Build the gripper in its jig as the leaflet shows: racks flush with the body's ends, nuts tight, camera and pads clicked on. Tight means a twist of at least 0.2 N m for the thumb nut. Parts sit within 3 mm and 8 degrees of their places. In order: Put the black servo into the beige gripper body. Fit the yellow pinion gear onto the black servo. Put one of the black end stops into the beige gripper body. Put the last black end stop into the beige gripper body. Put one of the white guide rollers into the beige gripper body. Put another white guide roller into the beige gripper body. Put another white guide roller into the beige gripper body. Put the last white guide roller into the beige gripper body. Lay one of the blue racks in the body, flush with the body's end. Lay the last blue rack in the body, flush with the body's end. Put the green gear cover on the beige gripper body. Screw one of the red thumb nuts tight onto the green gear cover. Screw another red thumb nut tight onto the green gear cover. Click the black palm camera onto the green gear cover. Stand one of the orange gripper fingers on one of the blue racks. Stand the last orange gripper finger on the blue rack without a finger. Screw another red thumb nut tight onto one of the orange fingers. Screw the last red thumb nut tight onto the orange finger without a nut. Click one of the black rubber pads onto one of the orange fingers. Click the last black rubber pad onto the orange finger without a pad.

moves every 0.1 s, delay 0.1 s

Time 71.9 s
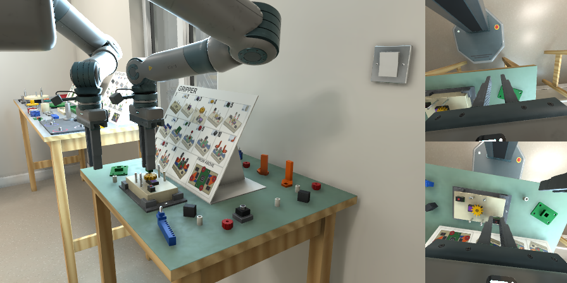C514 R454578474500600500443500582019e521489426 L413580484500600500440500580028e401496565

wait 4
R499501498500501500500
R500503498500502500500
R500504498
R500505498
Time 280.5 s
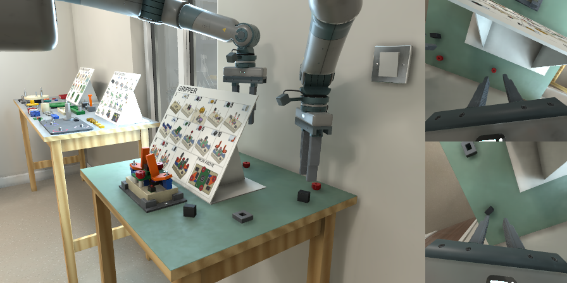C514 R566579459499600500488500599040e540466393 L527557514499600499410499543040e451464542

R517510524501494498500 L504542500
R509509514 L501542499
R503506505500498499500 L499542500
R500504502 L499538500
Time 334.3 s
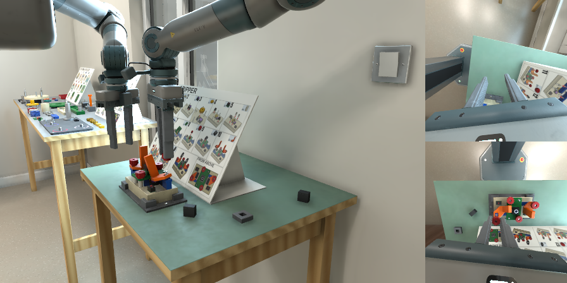C514 R471562449500600500457500590024e537467404 L429569503500600500558500581050e402468575

R498514498
R499511499
R499508499500500500500
R499507499
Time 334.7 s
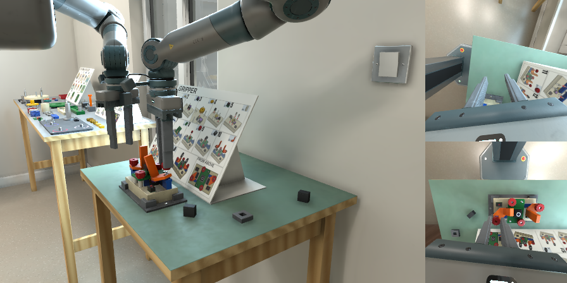C514 R471567448501600500456501590024e536470405 L429569503500600500558500581050e402468575

R499506499
R499506499
R499505499
hold
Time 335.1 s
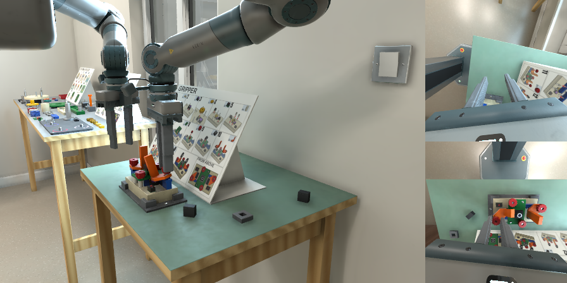C514 R471570448500600500456500590024e536472405 L429569503500600500558500581050e402468575

R500502499
hold
hold
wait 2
R500501498500519500490e499507494
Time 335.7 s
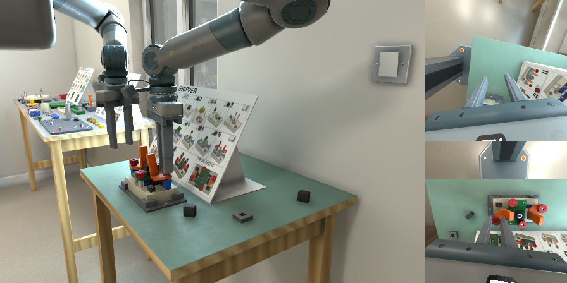C514 R471570448500600500456500590024e536472404 L429569503500600500558500581050e402468575

R500501498500538500500
R500501498500553500500
R500501498500558500500
R499501498500560500500e494529480
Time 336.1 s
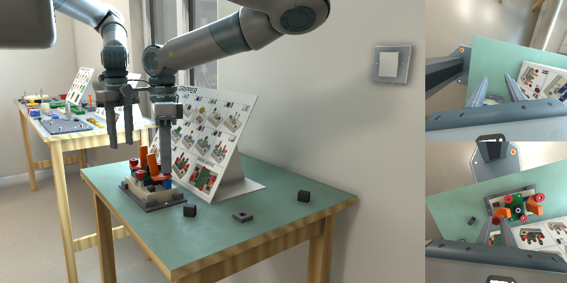C514 R471570448500600500495500600023e535479399 L429569503500600500558500581050e402468575

R499501499500561500500
R499501499500560500500
R500501499500560500500
R500501499500560500500
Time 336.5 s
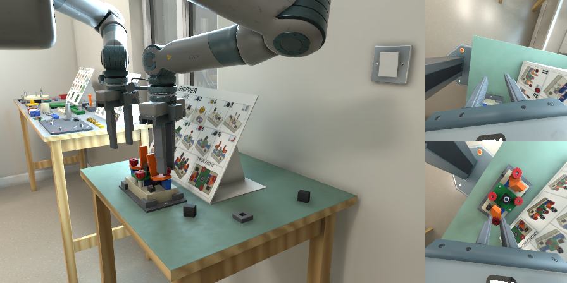C514 R470570448500600500559500580023e533488393 L429569503500600500558500581050e402468575

R500501499500557499500e490525485
R500501499500541499500
R500501499500523500510
R501502499500509500506
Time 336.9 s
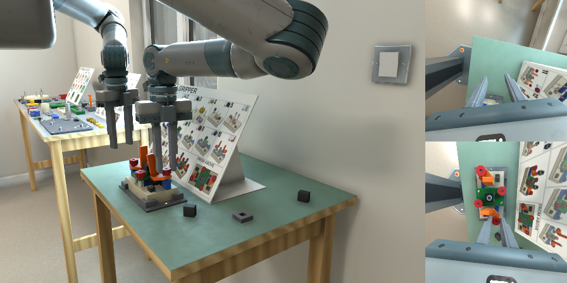C514 R471570448500600500594500535023e530495389 L429569503500600500558500581050e402467575

R502503500500499500500
R501502500500478500500
R501500500500455500500
R500499499500438500500e512470519
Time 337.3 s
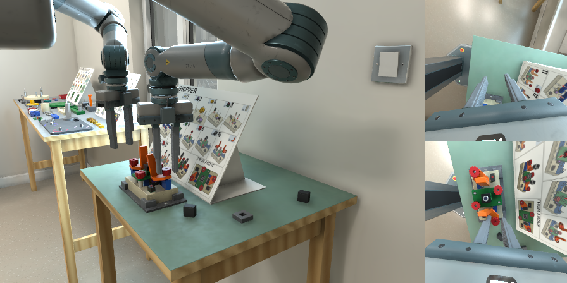C514 R471571448500600500590500543029e531493390 L429569503500600500558500581050e402467575

R500499499500431500500
R499499499500429500500
R499499499500428500500e509464524
R499499499500428500500
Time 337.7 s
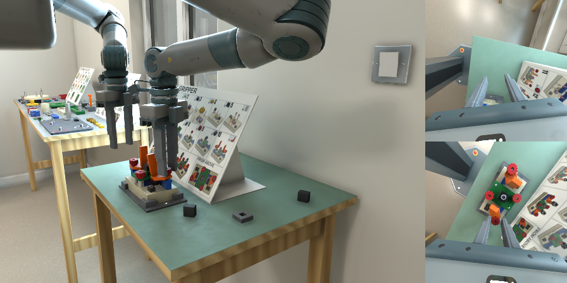C514 R471571449500600500534500594029e535482397 L429569503500600500558500581050e402468575

R500499499500432500500
R500499499499451500500
R500499499499477500489
R499499499500513500500
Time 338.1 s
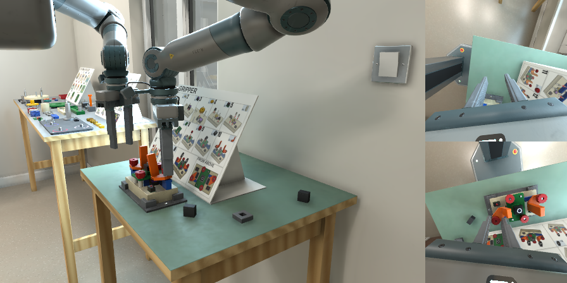C514 R471571449501600500465500594029e536473403 L429569503500600500558500581050e402468575

R499500498500543500500e498520484
R499500498500562500500
R500499499500570500500
R500500499500572500500e492533475
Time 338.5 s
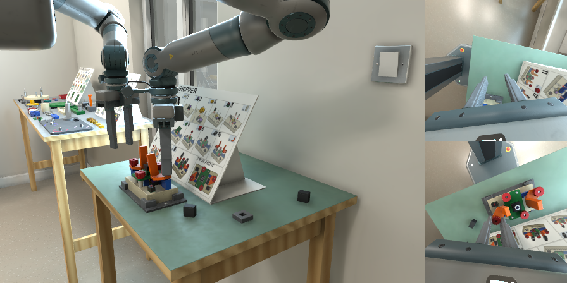C514 R471571448500600499510501599024e535482397 L429569503500600500558500581050e402468575

R500500499501572500500
R500500499501572499500
R499499499500568499500e489530481
R499499499500549499500
